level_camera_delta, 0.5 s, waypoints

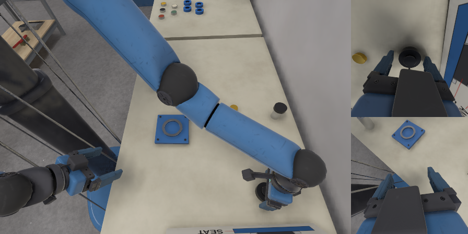R -240 507 187, 48 71 51, 73 0 -68, 94. L 237 614 122, 0 100 0, -34 0 -94, 82. Base. Camera 634, -6 83 56, 100 7 0

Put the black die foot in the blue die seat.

R500500500 L500500498500500500466 B500500500
